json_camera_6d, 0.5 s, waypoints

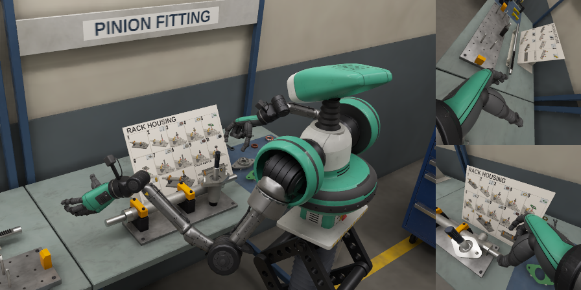R 61 -4 1813, -40 91 9, -73 -38 56, 46, tips 15 4 123, 15 86 121, 6 44 74, -10 40 66, -21 39 59. L -428 140 1510, -66 -14 74, 60 -68 41, 96, tips 15 12 123, 21 -106 124, 4 -106 125, -13 -107 122, -28 -104 102. Base. Camera 1091, 8 -87 -49
{"right": {"position": [0.061, -0.004, 1.813], "rotation": [-0.549, -0.159, -0.821, -0.735, -0.376, 0.564], "gripper": 0.046, "thumb": [0.015, 0.004, 0.123], "index": [0.015, 0.086, 0.121], "middle": [0.006, 0.044, 0.074], "ring": [-0.010, 0.040, 0.066], "little": [-0.021, 0.039, 0.059]}, "left": {"position": [-0.428, 0.140, 1.510], "rotation": [-0.451, -0.717, -0.531, 0.604, -0.683, 0.410], "gripper": 0.096, "thumb": [0.015, 0.012, 0.123], "index": [0.021, -0.106, 0.124], "middle": [0.004, -0.106, 0.125], "ring": [-0.013, -0.107, 0.122], "little": [-0.028, -0.104, 0.102]}, "base": [0.000, 0.000, 0.000]}

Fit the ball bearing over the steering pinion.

{"right": {"position": [0.099, -0.021, 1.939], "rotation": [-0.587, -0.168, -0.792, -0.695, -0.397, 0.599], "gripper": 0.029, "thumb": [0.015, 0.018, 0.111], "index": [0.016, 0.075, 0.109], "middle": [0.006, 0.044, 0.073], "ring": [-0.010, 0.040, 0.066], "little": [-0.021, 0.039, 0.059]}, "left": {"position": [-0.428, 0.141, 1.510], "rotation": [-0.452, -0.717, -0.531, 0.603, -0.684, 0.410], "gripper": 0.096, "thumb": [0.015, 0.012, 0.123], "index": [0.021, -0.106, 0.124], "middle": [0.004, -0.106, 0.125], "ring": [-0.013, -0.107, 0.122], "little": [-0.028, -0.104, 0.102]}, "base": [0.000, 0.000, 0.000]}
